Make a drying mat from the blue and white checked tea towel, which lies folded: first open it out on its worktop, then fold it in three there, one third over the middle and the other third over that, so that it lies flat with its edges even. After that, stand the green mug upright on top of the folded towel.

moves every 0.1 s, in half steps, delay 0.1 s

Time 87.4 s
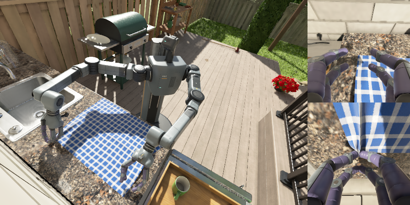C544 R375707370481593468586500449000t522491676i522510676m478506677r478494677e405654496 L498696310459556429414500550055t522537676i522463676m478463676r478536676e595659438

L497486477488500506500
hold
L502498499
hold
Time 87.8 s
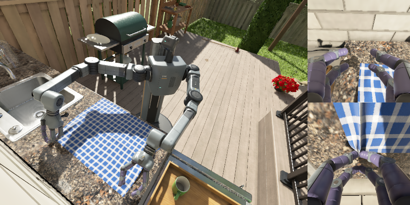C544 R375707370481593468586500449000t522491676i522510676m478506677r478494677e405654496 L497694306456550425414500550055t522537676i522463676m478463676r478536676e593661438

L496502502t500496500i500505500m500504500r500496500
L475508517496508502500t500497499i500506499m500506499r500495499
L453514535496514505500t500489497i500517496m500517496r500484496
L445516542496516505500t500497500i500504499m500504499r500496499
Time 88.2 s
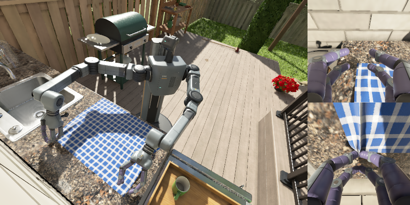C544 R375707370481593468586500449000t522491676i522510676m478506677r478494677e405654496 L492695310452548427416500555041t522531675i522471675m478471675r478529674e594663438

L442516541495518503500t500492499i500511498m500511498r500489498
L447520536495516503500t500504502i500493502m500492502r500507502
L454524533496512505500
L467528524
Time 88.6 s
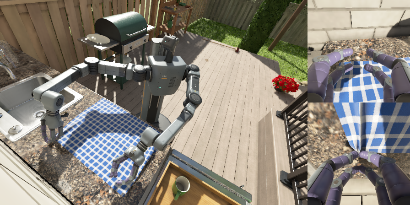C544 R375707370481593468586500449000t522491676i522510676m478506677r478494677e405654496 L481699317444544430422500563037t522529675i522473675m478473675r478527675e593666438

L480528513
L490524507i500498500
L499520503
hold
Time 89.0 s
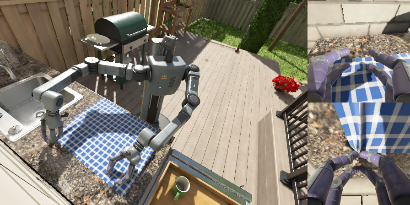C544 R375707370481593468586500449000t522491676i522510676m478506677r478494677e405654496 L477705320442543431423500564046t522532676i522468676m478467676r478532675e592670439

L502502499
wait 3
L500502500
L500504500
L500506500
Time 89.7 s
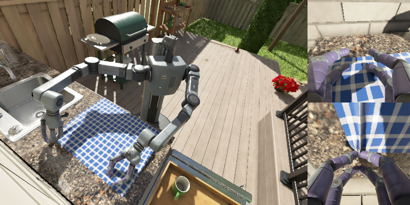C544 R375707370481593468586500449000t522491676i522510676m478506677r478494677e405654496 L477706320442543431423500564046t522532676i522467676m478467676r478532675e591670439

hold
L500508500r500501501
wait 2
L498506501t500495500i500505500m500505500r500496500
L497506504r500495500
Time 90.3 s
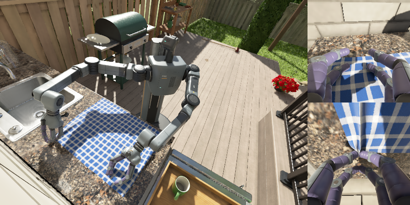C544 R375707370481593468586500449000t522491676i522510676m478506677r478494677e405654496 L477706320442543431423500564046t522532676i522467676m478467676r478532676e591671439

L496508505t500495500i500505500
L496508505t500495500i500505500m500505500r500495500
L496506505t500495500i500505500m500505500r500495500
L495506503t500495500i500505500m500505500r500495500
